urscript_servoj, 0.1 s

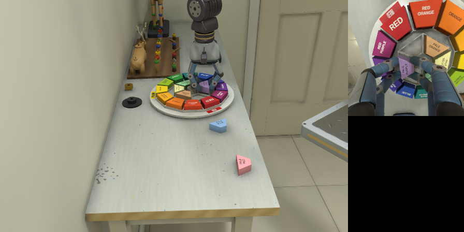R joints -7 54 99 0 26 -44, 785 70 45, 0 0 -100, 62 79 0, 22, tips 18 -22 146, 18 17 146, -18 15 145, -18 -18 146. Torso joints 520. Base. Camera 14 685 550, 71 -45 -54, -56 -83 -5
servoj([-0.1240, 0.9477, 1.7331, -0.0086, 0.4615, -0.7717])
rq_move(210)
set_thumb([0.018, -0.022, 0.146])
set_index([0.018, 0.017, 0.146])
set_middle([-0.018, 0.015, 0.145])
set_ring([-0.018, -0.018, 0.146])
set_torso([0.520])
set_base([0.000, 0.000, 0.0000])

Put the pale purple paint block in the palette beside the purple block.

servoj([-0.1240, 0.9488, 1.7387, -0.0094, 0.4472, -0.7710])
rq_move(240)
set_thumb([0.018, -0.020, 0.145])
set_index([0.018, 0.011, 0.144])
set_middle([-0.018, 0.009, 0.143])
set_ring([-0.018, -0.008, 0.143])
set_base([0.000, 0.000, -0.0001])
